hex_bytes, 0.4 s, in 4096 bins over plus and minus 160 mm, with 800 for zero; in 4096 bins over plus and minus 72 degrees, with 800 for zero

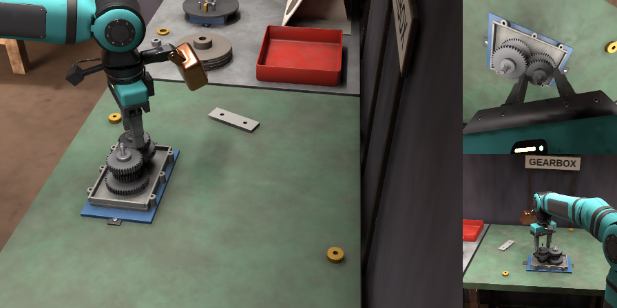R -191 628 867, 0 100 0, -41 0 91, 52. Camera 1563, -1 62 79, 100 1 0

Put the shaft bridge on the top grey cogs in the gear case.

7F77FA66A7FF802728871
